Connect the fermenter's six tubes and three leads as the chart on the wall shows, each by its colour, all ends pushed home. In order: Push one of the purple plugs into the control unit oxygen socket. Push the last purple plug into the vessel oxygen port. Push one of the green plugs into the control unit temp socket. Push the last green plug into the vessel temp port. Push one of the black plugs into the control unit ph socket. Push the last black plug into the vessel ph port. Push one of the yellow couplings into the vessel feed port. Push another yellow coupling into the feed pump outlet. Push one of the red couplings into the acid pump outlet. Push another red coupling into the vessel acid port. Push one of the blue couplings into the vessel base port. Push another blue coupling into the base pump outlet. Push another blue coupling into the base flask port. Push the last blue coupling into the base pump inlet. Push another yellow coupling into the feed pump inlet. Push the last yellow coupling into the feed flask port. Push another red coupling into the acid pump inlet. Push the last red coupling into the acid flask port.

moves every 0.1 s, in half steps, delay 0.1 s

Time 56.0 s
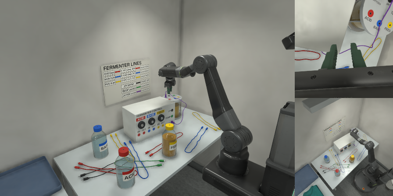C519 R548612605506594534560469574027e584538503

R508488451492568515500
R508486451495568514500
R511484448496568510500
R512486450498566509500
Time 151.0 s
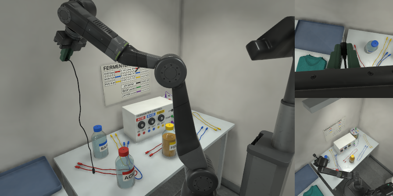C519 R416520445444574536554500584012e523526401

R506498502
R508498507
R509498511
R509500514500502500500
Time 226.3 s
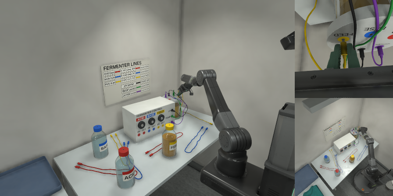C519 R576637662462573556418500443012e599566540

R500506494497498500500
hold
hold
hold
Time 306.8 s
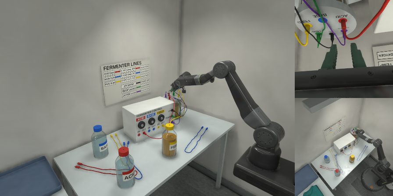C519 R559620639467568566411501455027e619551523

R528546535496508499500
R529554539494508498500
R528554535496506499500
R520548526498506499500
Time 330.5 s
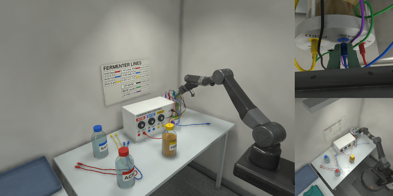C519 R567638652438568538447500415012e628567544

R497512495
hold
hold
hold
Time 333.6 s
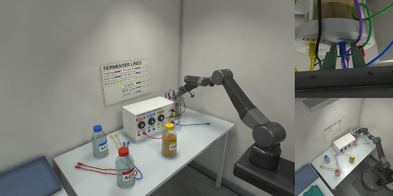C519 R566640652438568538447499415027e628567544

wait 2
R502494494
R505488494
R512478492
R518470489
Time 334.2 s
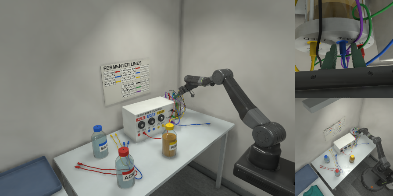C519 R567638651438568538447499415027e629565543

R520460486
R522456484
R523454483
R523456483500498497500
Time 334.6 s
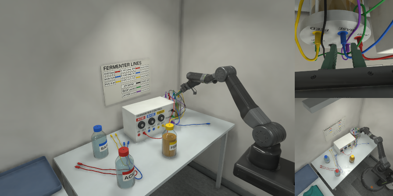C519 R572630649437568538447499415027e632559539

R526462480500496494500
R528468477498496490500
R531480471495492485500
R531494468494488479500
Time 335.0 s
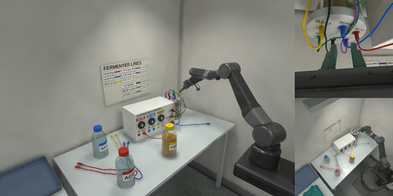C519 R578622644440572536450501414027e635554535

R531502468494486473500
R532504467494484471500
R535504467494484471500
R536504465493484472500
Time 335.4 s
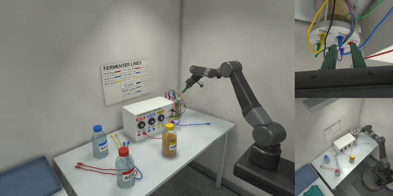C519 R585623638453584526461506408027e635552533

R535506464492484469500
R535508464492484469500
R532512461493484472500
R530516460493482472500
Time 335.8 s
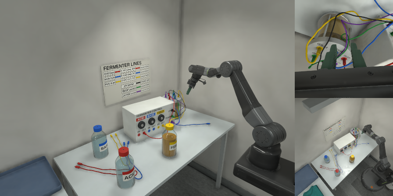C519 R593625630470594516474508404027e634551532

R526520459494484471500
R523526459494484471500
R523530459494484471500
R527530460492484469500
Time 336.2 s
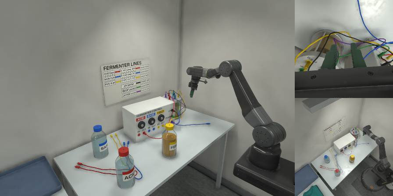C519 R598630622490599509488508401027e631551530

R527528460491484471500
R526528459493484472500
R525524463494486473500
R519520469496488478500
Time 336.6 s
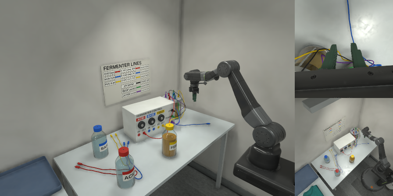C519 R604637613511599503502503400027e628551528

R514514478496492486500
R508508485497494492500
R504502493
R501502496500500497500
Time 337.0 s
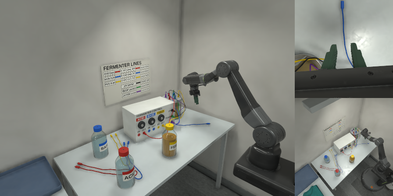C519 R607640609520598502508500400027e626551527

hold
hold
hold
R508504499500500497500
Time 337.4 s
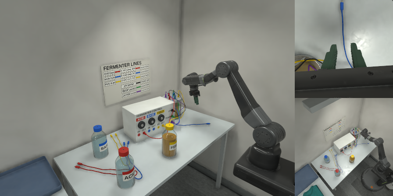C519 R607640609521598502508500400027e626551527

R518512500501500493500
R533526499501502487500
R545538500502504483500
R555548504501504477500
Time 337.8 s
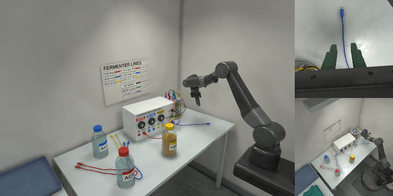C519 R613646610530595502506500400027e626553530

R563554505501504474500
R565558504501504472500
R564560503501504472500
R554558502501504474500
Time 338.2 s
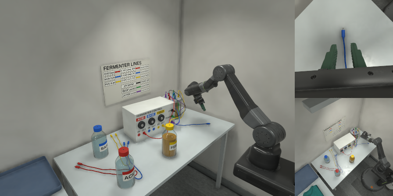C519 R627659611549587501503499400027e624560536

R541556502501504477500
R526552501502502480500
R516548500502502483500
R508540499501502487500
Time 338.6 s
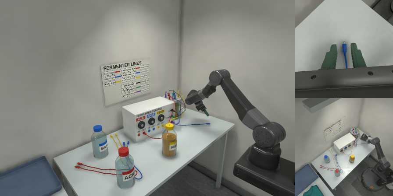C519 R634671612562578500500499400027e621570543

R506534500501502490500
R503526497501500493500
R501516496501500496500
R500508497
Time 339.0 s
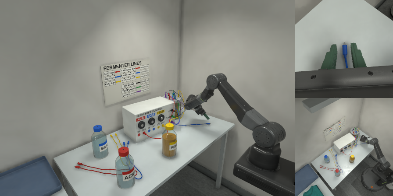C519 R635677612566575500500500400027e619575545

hold
hold
hold
R501504498
R503512500
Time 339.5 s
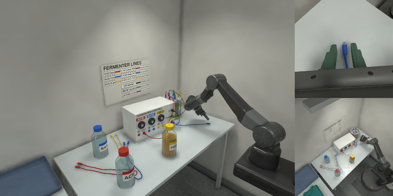C519 R635678612566575500499500400027e619576546

R504524501501500498500
R506536500
R507538498
R507532498
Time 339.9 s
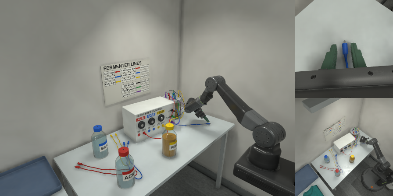C519 R636685612567574500499500400027e618580548

R508524497
R508516497
R507508498
R504504498
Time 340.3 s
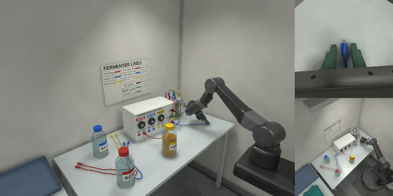C519 R637690612567574500499500400027e618582549

hold
hold
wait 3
R500502497
R498504496
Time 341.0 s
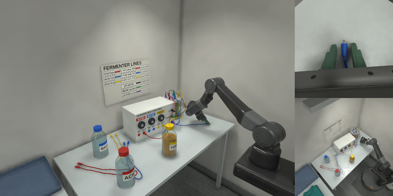C519 R638690612567574500499500400027e618583550

hold
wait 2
R498500499500500500473
hold
hold
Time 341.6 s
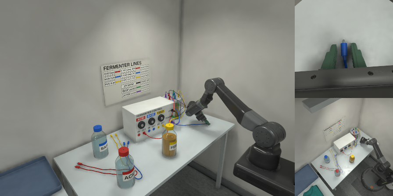C519 R637690612567574500500500400027e618583550

hold
hold
R500500497
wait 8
R501492496
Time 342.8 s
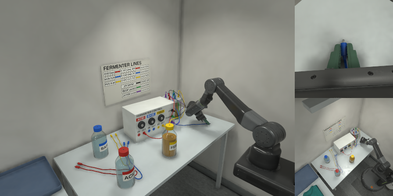C519 R637690612567574500500500400012e618583550

R503482497
R505466497500498500500
R507452495499496502500
R508436488499492504500
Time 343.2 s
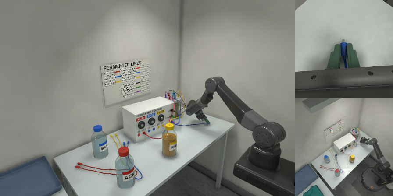C519 R638685612567574501501500400012e619578547

R510424480500488506500
R511420470499482507500
R512422465498478509500
R512422465498476511500
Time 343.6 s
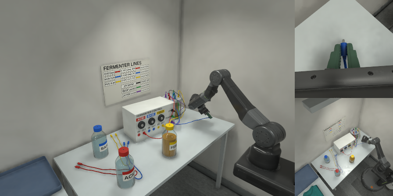C519 R640669607563578507512499401012e625560537

R511424467498476511500
R507434471496476510500
R503444476494474510500
R500454479494472510500
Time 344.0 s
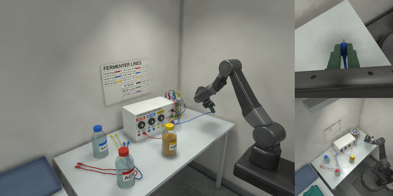C519 R642654601553583517531499405012e633545523

R497458479495470512500
R496460480494470510500
R496460480494470510500
R495460482494470510500
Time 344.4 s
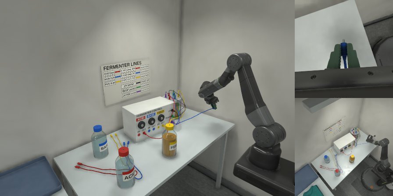C519 R641645596542588524552498415012e640536512

R496462480494472510500
R496466483494474510500
R496470486495478509500
R498476490498484506500
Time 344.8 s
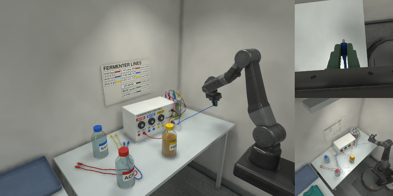C519 R640637593529592527569499428012e645531504

R499486492497490503500
R500494494
hold
hold
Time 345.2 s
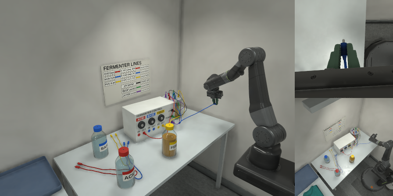C519 R640635592526593527574500433012e646530502

hold
hold
B502505500
B505515500
B509526500
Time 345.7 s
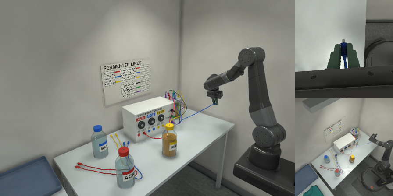C519 R638635591525593527574500432012e643530501

B513537500
B517546500
B519552500
B521557500
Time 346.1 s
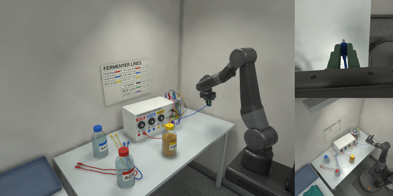C519 R618635583526593527574500432012e625530493

R501498498 B521559500
B521558500
B520554500
B518548500
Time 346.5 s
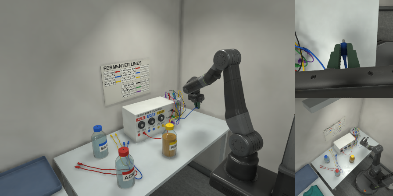C519 R593635572526593527574500432012e600530482

B515541500
B511531500
B507520500
B503509500
